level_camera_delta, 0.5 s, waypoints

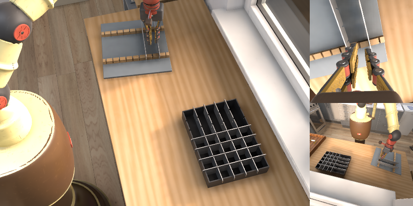R -41 1161 1177, 0 100 -1, 99 0 -10, 15. Base. Camera 1284, -2 81 58, 100 3 0

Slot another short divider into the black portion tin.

R454518576500475501500 B500500500
